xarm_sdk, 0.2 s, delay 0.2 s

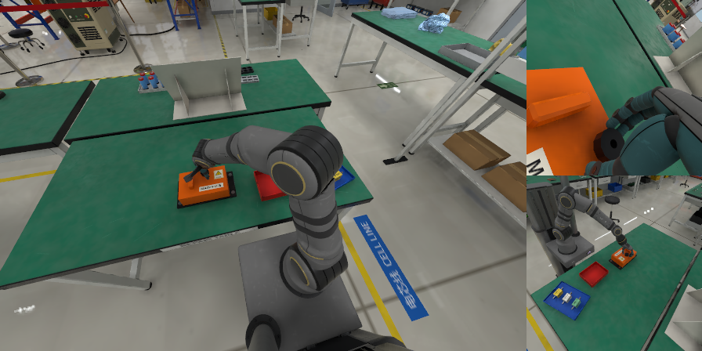R 457 265 77, -2 0 -100, 91 41 -1, 40, tips 13 13 104, 18 65 105, 3 65 105. Base. Head -14 54. Camera 10 142 623, 57 -14 -81, -24 -97 0
arm.set_servo_cartesian([457.4, 265.4, 76.5, -179.2, -0.4, 114.3])
arm.set_gripper_position(417)
arm.move_thumb(13.0, 13.1, 104.1)
arm.move_index(17.6, 65.3, 105.3)
arm.move_middle(3.3, 65.3, 104.9)
base.move(0.0, 0.0, 0.0)
head.move(-14.1, 54.4)

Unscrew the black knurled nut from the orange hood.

arm.set_servo_cartesian([461.1, 265.0, 79.3, -179.9, 0.1, 62.5])
arm.set_gripper_position(418)
arm.move_thumb(13.2, 12.7, 104.2)
arm.move_index(17.6, 65.2, 105.4)
arm.move_middle(3.3, 65.4, 104.9)
base.move(0.1, 0.2, 0.0)
head.move(-14.0, 54.3)
